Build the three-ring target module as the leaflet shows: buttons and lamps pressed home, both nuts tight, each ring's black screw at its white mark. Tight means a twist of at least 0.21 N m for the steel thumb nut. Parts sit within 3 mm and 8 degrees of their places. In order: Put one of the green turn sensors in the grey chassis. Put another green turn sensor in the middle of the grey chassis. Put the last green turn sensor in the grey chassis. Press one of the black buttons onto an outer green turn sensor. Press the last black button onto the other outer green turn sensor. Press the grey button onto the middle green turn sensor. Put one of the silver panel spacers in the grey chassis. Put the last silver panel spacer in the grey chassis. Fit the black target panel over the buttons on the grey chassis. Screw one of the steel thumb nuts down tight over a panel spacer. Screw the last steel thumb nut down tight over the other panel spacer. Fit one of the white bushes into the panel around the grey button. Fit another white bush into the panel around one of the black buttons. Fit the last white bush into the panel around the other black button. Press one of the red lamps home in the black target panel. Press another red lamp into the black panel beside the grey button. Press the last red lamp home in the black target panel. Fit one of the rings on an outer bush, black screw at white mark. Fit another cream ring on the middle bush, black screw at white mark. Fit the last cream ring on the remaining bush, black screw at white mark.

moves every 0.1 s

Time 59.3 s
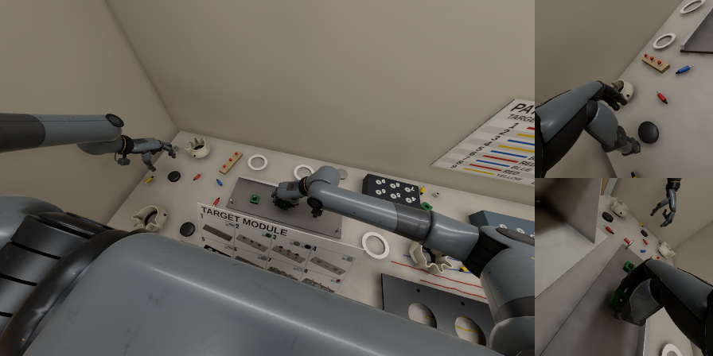C557 R514663319497600499405497531029t517523623i525568625m506568624r486542556e602588260 L390645360501600497442499418073t517498624i528409625m506409625r487460566e379539279 E517557

R501503500
R500503499
R500502499
R500502500
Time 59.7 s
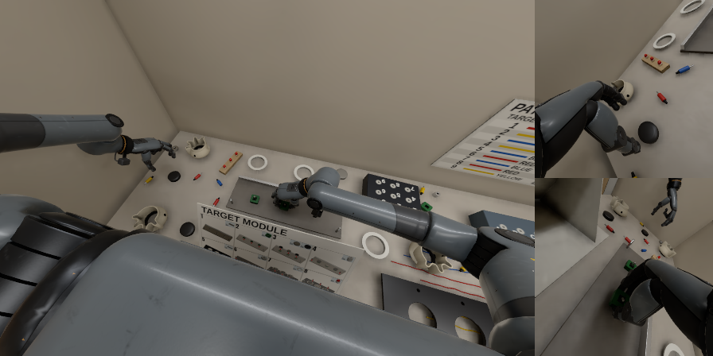C557 R514664319497600499405497531029t517523623i525568625m506568624r486542556e601589260 L390645360501600497442499418073t517498624i528409625m506409625r487460566e379539279 E517557

R500502500
R500503500
R500500500
hold
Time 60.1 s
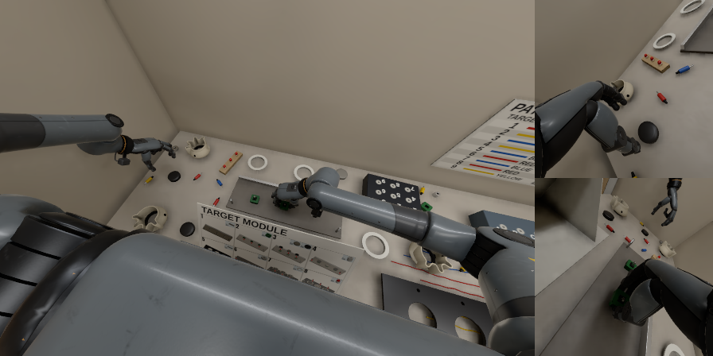C557 R514664319497600499405497531029t517523623i525568625m506568624r486542556e601589260 L390645360501600497442499418073t517498624i528409625m506409625r487460566e379539278 E517557

hold
hold
hold
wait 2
R500501499
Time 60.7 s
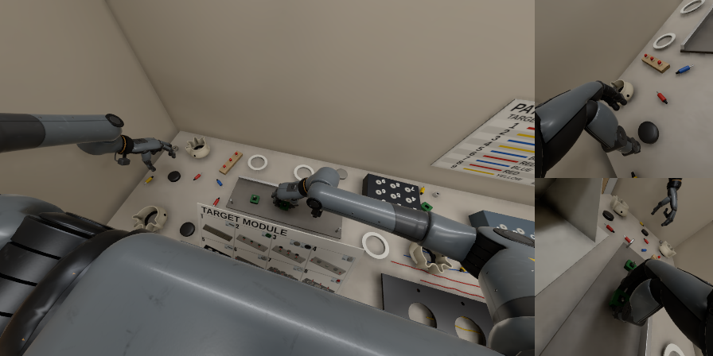C557 R514664319497600499405497531029t517523623i525568625m506568624r486542556e601589260 L390645360501600497442499418073t517498624i528409625m506409625r487460566e379539278 E517557

R500502499
R500503499
R500503499
R500503500
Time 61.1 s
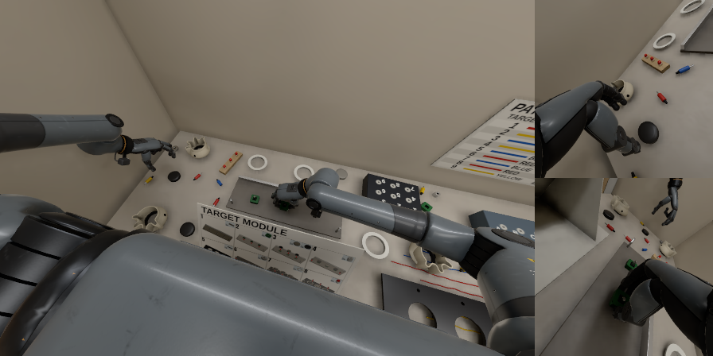C557 R514665319497600499405497531029t517523623i525568625m506568624r486542556e601589260 L390645360501600497442499418073t517498624i528409625m506409625r487460566e379539278 E517557

hold
R500501499
R500501499
R501502499
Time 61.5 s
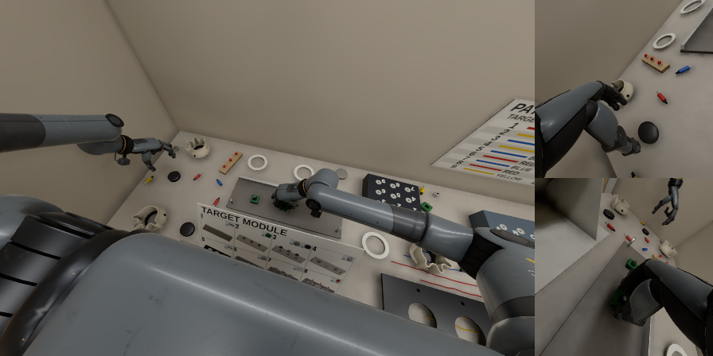C557 R514666319497600499405497531029t517523623i525568625m506568624r486542556e601590260 L390645360501600497442499418073t517498624i528409625m506409625r487460566e379539278 E517557

R500503499
R500503499
hold
R500501499
R500501499
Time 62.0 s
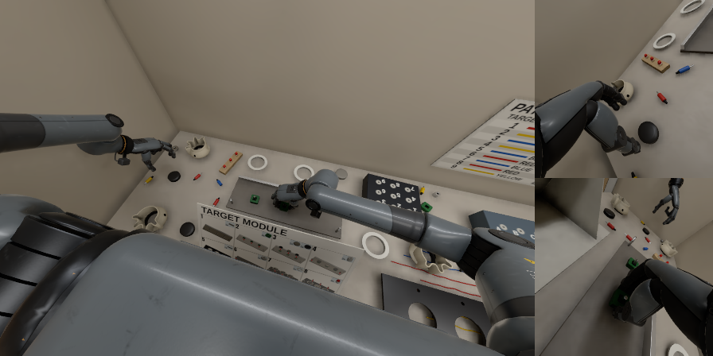C557 R514667319497600499405497531029t517523623i525568625m506568624r486542556e600590260 L390645360501600497442499418073t517498624i528409625m506409625r487460566e379539278 E517557

R500502499
hold
R500501499
R500501499
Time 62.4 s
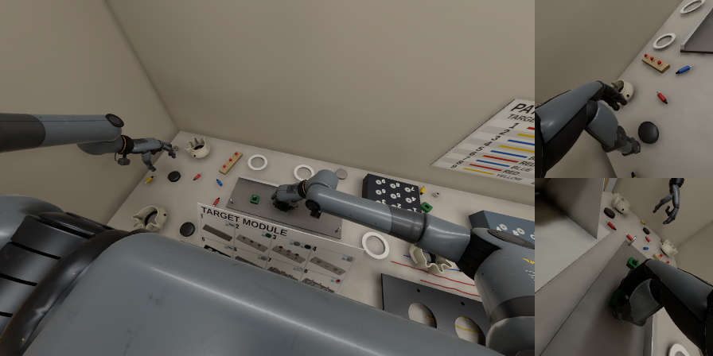C557 R514667319497600499405497531029t517523623i525568625m506568624r486542556e600590260 L390645360501600497442499418073t517498624i528409625m506409625r487460566e379539278 E517557

R500502499
R500502499
hold
R500501499
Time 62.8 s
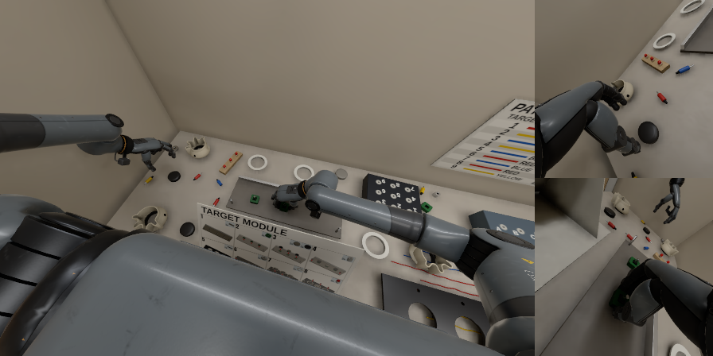C557 R514668319497600499405497531029t517523623i525568625m506568624r486542556e600591260 L390645360501600497442499418073t517498624i528409625m506409625r487460566e379539278 E517557

R500502499
hold
R500502499
hold
R501503499
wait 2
R501503500
hold
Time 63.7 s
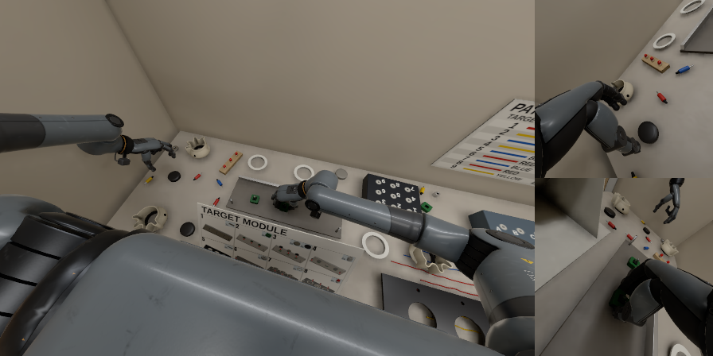C557 R514668319496600499405497531029t517523623i525568625m506568624r486542556e600591260 L390645360501600497442499418073t517498624i528409625m506409625r487460566e379539279 E517557

R501502499
R500501500
R500501500
R501500500
R502499499
hold
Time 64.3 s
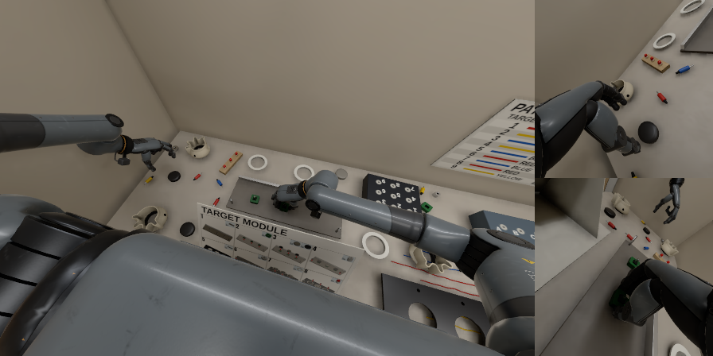C557 R514668319496600499405497531029t517523623i525568625m506568624r486542556e600590259 L390645360501600497442499418073t517498624i528409625m506409625r487460566e379539278 E517557

R501499500t502519495i499487496
R501499499
R500500499
R500501499
R500502499
R500504500
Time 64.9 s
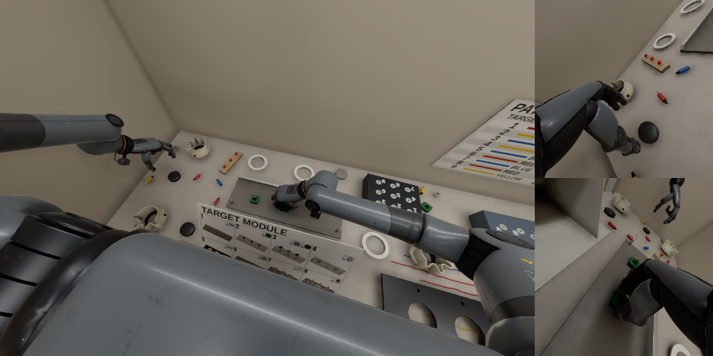C557 R514668319496600499405497531029t516523623i525567625m506568624r486542556e600591260 L390645360501600497442499418073t517498624i528409625m506409625r487460566e379539279 E517557

hold
R501503498
hold
hold
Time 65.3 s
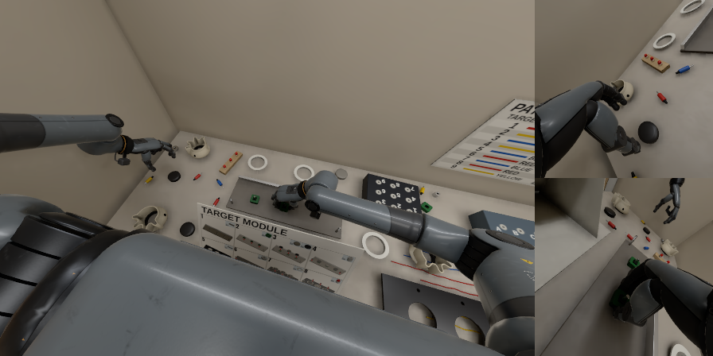C557 R514668319496600499405497531028t516523623i525567625m506568624r486542556e600591259 L390645360501600497442499418073t517498624i528409625m506409625r487460566e379539278 E517557

R501503499
hold
R501502499
R500501498
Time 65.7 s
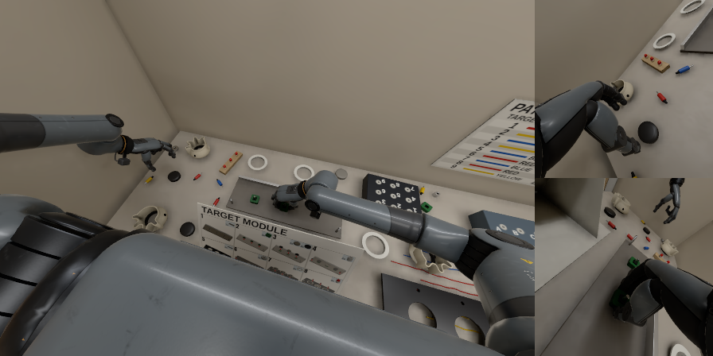C557 R514668319497600499405497531029t516523623i525567625m506568624r486542556e600591260 L390645360501600497442499418073t517498624i528409625m506409625r487460566e379539279 E517557

R500501499
R500501500
R500502500
hold
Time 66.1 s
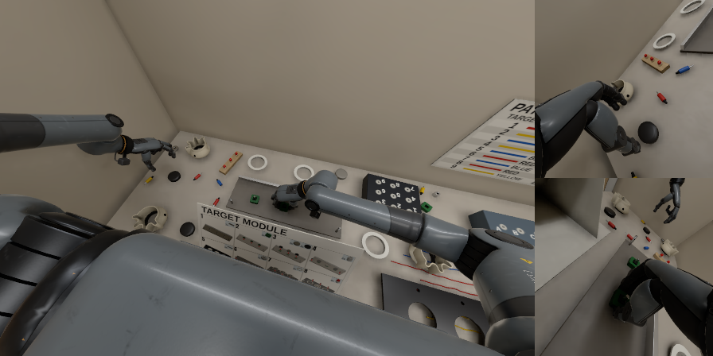C557 R513668319497600499405497531029t516523623i525567625m506568624r486542556e600591260 L390645360501600497442499418073t517498624i528409625m506409625r487460566e379539279 E517557

R500503500
hold
R499501500
hold
R500502500
hold
R500503500
hold
R500501501t504520496
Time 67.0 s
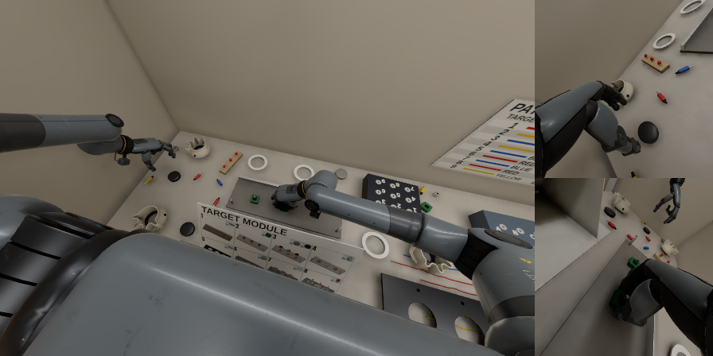C557 R513668319497600499405497531029t516522623i525567624m506568624r486542556e599591260 L390645360501600497442499418073t517498624i528409625m506409625r487460566e379539279 E517557

R501500501
R501501500
R501502500
hold
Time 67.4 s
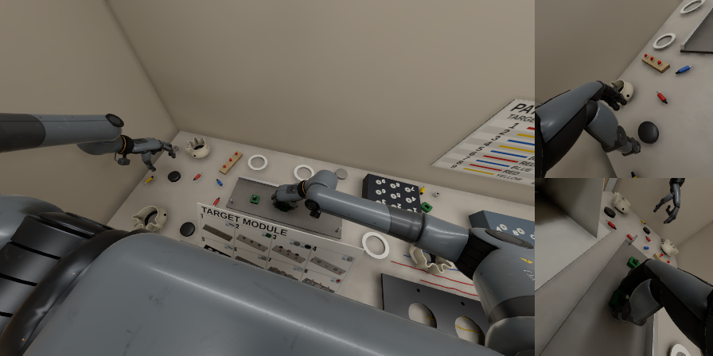C557 R514668319497600499405497531029t517522624i525567625m506568624r486542556e600591260 L390645360501600497442499418073t517498624i528409625m506409625r487460566e379539279 E517557

R500503500
hold
R502502501
R502501501
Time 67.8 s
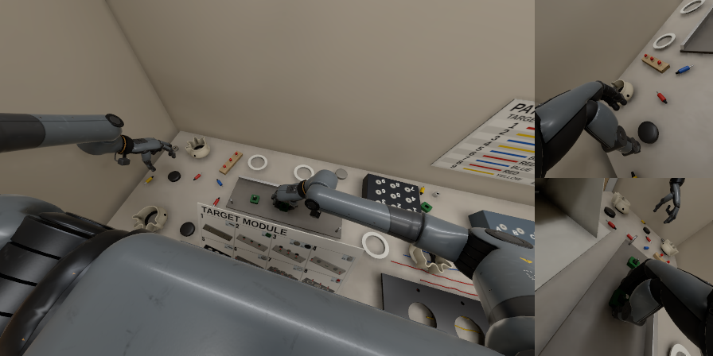C557 R514668320497600499405497531029t517522624i525567625m506568624r486542556e600591260 L390645360501600497442499418073t517498624i528409625m506409625r487460566e379539279 E517557

hold
R502500500
R503499500
R503500500
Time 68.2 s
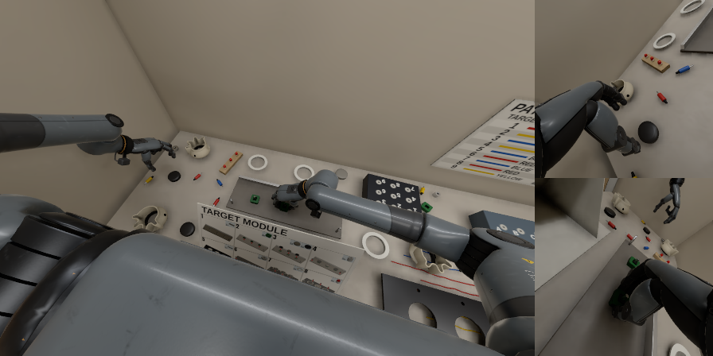C557 R514668319497600499405497531029t518523624i525568625m506568624r486542556e600590260 L390645360501600497442499418073t517498624i528409625m506409625r487460566e379539278 E517557

R503499499
R501499499
R501501500t501518495
R501502500
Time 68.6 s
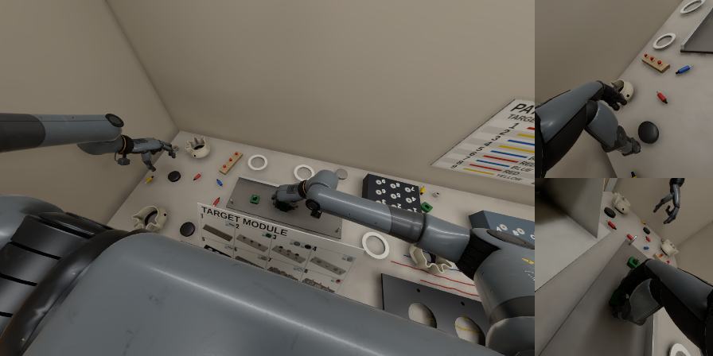C557 R514668319496600499405497531029t517523624i525568625m506569624r486542556e600591260 L390645360501600497442499418073t517498624i528409625m506409625r487460566e379539279 E517557

R501503500
R501504500
hold
R502502499
R502501497
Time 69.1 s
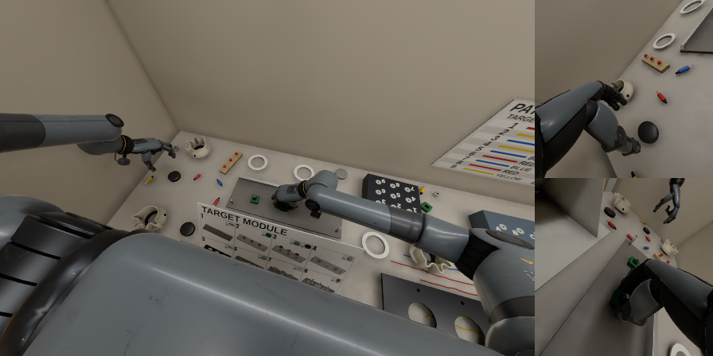C557 R514668319496600499405497531029t517523623i525568625m506569624r486542556e600591260 L390645360501600497442499418073t517498624i528409625m506409625r487460566e379539279 E517557

hold
R502502500
R502503501
hold
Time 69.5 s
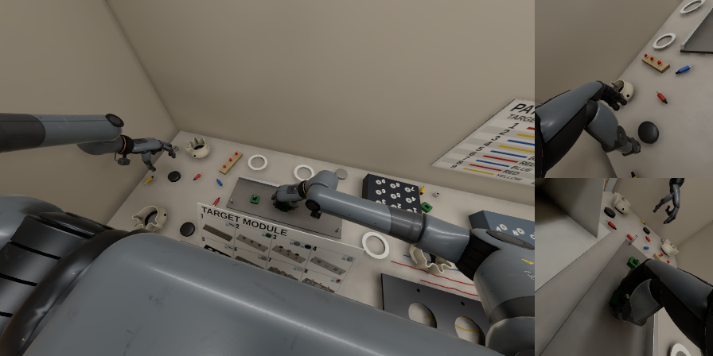C557 R514668319496600499405497531029t517523623i525568625m506569624r486542556e600591260 L390645360501600497442499418073t517498624i528409625m506409625r487460566e379539279 E517557

R501504500
hold
R502502499
R501501499
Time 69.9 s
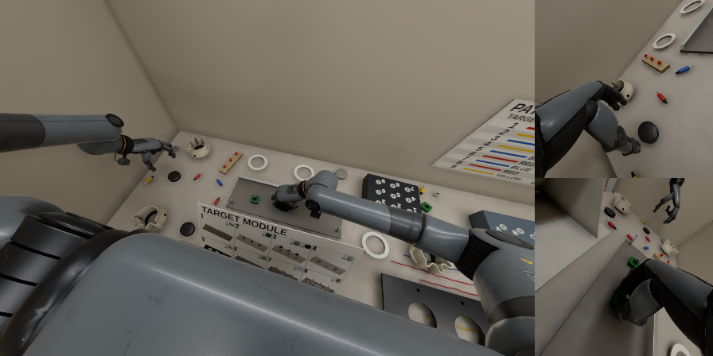C557 R514668319496600499405497531029t517523623i525568625m506568624r486542556e600591260 L390645360501600497442499418073t517498624i528409625m506409625r487460566e379539279 E517557

hold
R500502499
R500503499
hold
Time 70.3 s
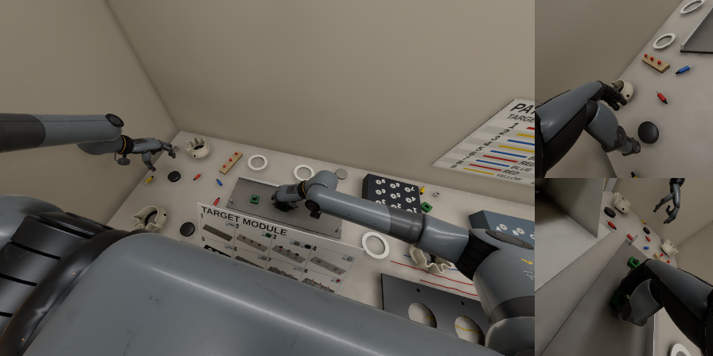C557 R514668319496600499405497531029t516523623i525568625m506568624r486542556e600591260 L390645360501600497442499418073t517498624i528409625m506409625r487460566e379539279 E517557

hold
R500502498
R499502497
R498501497t504519496
R498500498
R499500498
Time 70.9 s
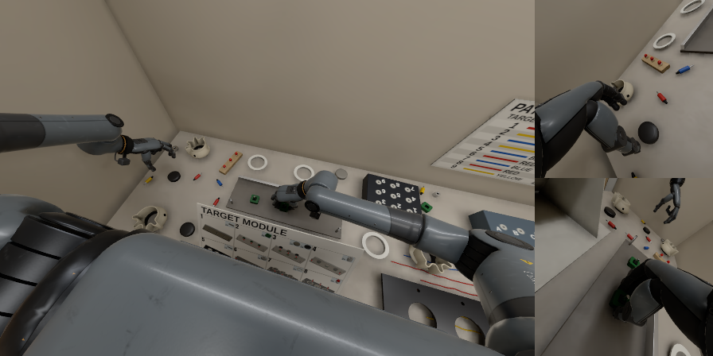C557 R513668319497600499405497531029t517522624i525567625m506568624r486542556e600591259 L389645360501600497442498418073t517498624i528409625m506409625r487460566e379539278 E517557

R499501498
R499502499
hold
R500503499
R499502499
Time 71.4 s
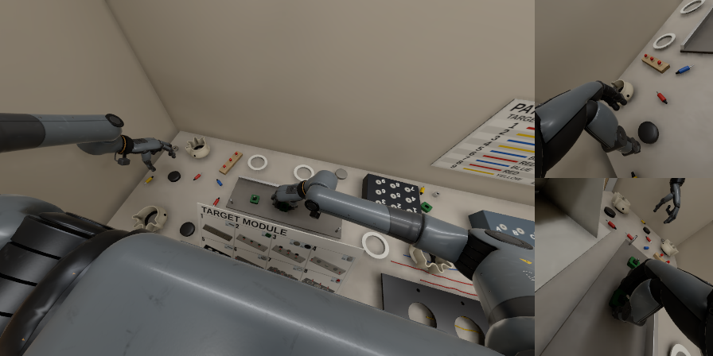C557 R513668319497600499405497531029t517522624i525567624m506568624r486542556e600591260 L390645360501600497442499418073t517498624i528409625m506409625r487460566e379539279 E517557

R498501499
R497501499
R497500499
R498499500
R499500500
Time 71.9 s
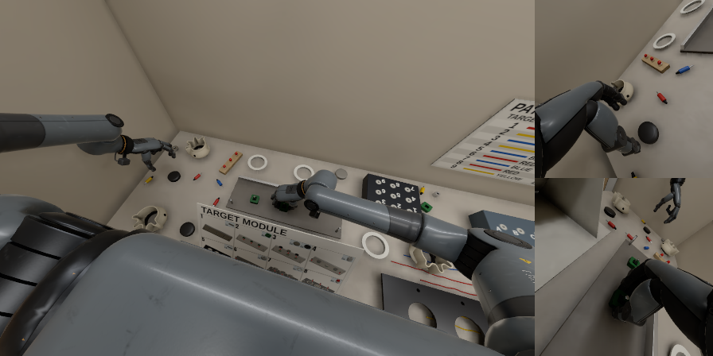C557 R513668319497600498405498531029t517522624i525567624m506567624r486542556e599591260 L389645360501600497442499418073t517498624i528409625m506409625r487460566e379539278 E517557

R499501500
R499502500500500500500
hold
R499502500
R499502501
R499501502
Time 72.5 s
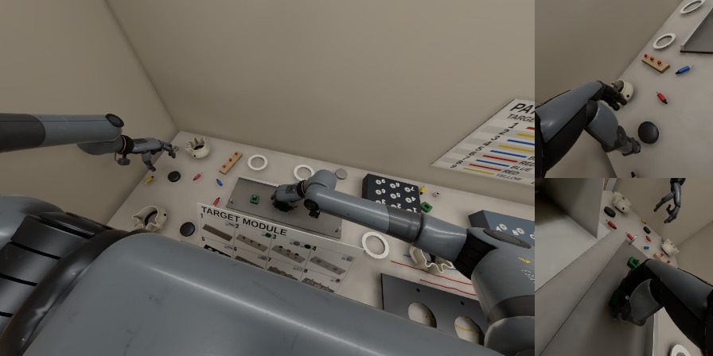C557 R513668320497600498405498531029t517522624i525567624m506567624r486542556e599591260 L389645360501600497442499418073t517498624i528409625m506409625r487460566e379539279 E517557

R500501501
R500501500
Rt502521495i499489497m500494498
R500502500
hold
R500502501
R501501502
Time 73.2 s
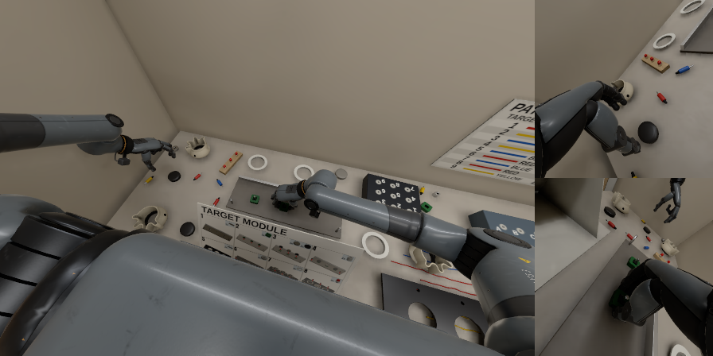C557 R513668320497600498405498531029t517522624i525567624m506567624r486542556e599591260 L390645360501600497442499418073t517498624i528409625m506409625r487460566e379539279 E517557

R501501503
R502500503
R502499502
R501500501
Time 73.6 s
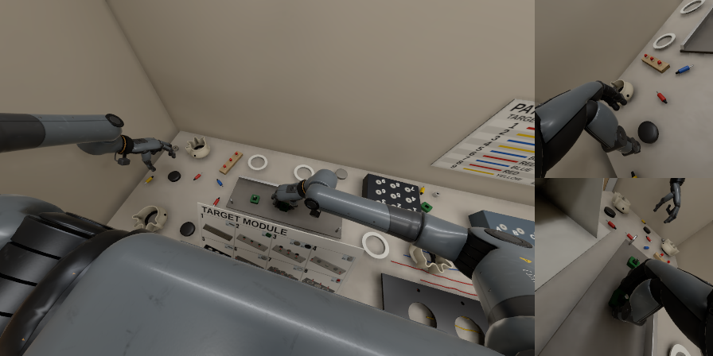C557 R514668320497600498405498531029t518522624i525567625m506568624r486542556e599591260 L390645360501600497442499418073t517498624i528409625m506409625r487460566e379539279 E517557

R501501501
R501502501
R501503500
hold
R502502501t501520495
R503501501
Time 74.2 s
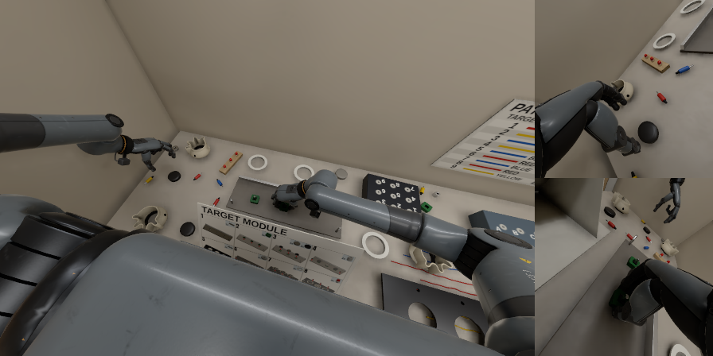C557 R514668320497600499405497531029t517522624i525567625m506568624r486542556e600591260 L390645360501600497442499418073t517498624i528409625m506409625r487460566e379539279 E517557

R504501501
R504501501
R504500501
R502500500
R501502500
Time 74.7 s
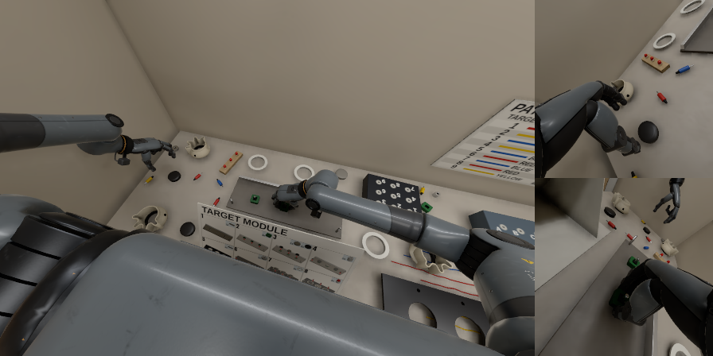C557 R514668319497600498405497531029t517523624i525568625m506569624r486542556e600591260 L390645360501600497442499418073t517498624i528409625m506409625r487460566e379539279 E517557

R501503500
hold
R501504500
R502503500
R503502499
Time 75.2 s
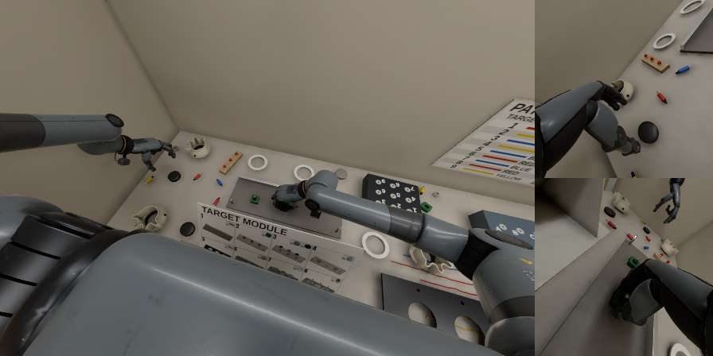C557 R514668319497600499405497531029t517523624i525568625m506569624r486542556e600591260 L390645360501600497442499418073t517498624i528409625m506409625r487460566e379539279 E517557

R502502499
hold
R501503499
hold
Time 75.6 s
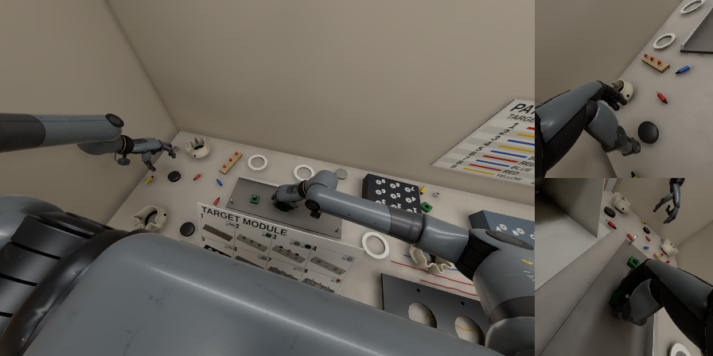C557 R514668319497600499405497531029t517523624i525568625m506569624r486542556e600591260 L390645360501600497442499418073t517498624i528409625m506409625r487460566e379539279 E517557

R501504499
R502503499
R502502497
R501502498
R501503499
